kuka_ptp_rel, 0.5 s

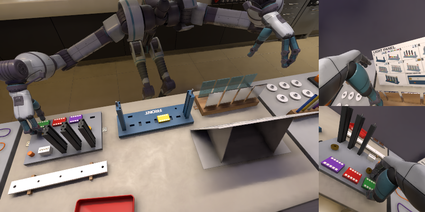R joints 19 62 52 98 67 -84 -5, 542 -788 24, 3 0 -100, 98 -19 3, 46, tips 21 25 153, 30 91 155, 6 91 155. L joints 125 47 -56 111 55 -99 66, 790 200 281, 22 -8 -97, -95 -24 -20, 119, tips 21 14 152, 30 -130 154, 6 -130 154. Torso joints 279. Camera 1136 -459 669, -57 27 -78, 40 91 2

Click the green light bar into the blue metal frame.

R: GRIP(33.1)
R: SET_thumb({thumb_x 0.1, thumb_y 1.1, thumb_z 0.6})
R: SET_index({index_x 0.0, index_y -10.7, index_z 0.1})
R: SET_middle({middle_x 0.0, middle_y -9.1, middle_z 0.0})
